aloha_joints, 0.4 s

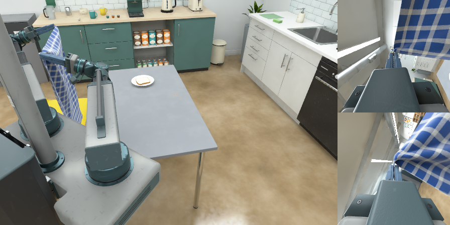R joints -47 4 31 107 -74 -20, 235 348 1368, -48 83 28, 10 36 -93, 2. L joints 66 152 160 107 -108 -166, 509 667 1368, 70 -65 28, 10 -30 -95, 1. Torso joints 814. Camera -264 -586 1763, 68 43 -59, 54 -84 0
[1.150, 0.152, 0.160, 1.870, -1.883, -2.901, 0.02, -0.817, 0.004, 0.031, 1.862, -1.287, -0.355, 0.03, 0.814]

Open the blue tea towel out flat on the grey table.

[1.150, 0.152, 0.161, 1.868, -1.883, -2.901, 0.05, -0.817, 0.004, 0.031, 1.871, -1.289, -0.359, 0.05, 0.801]
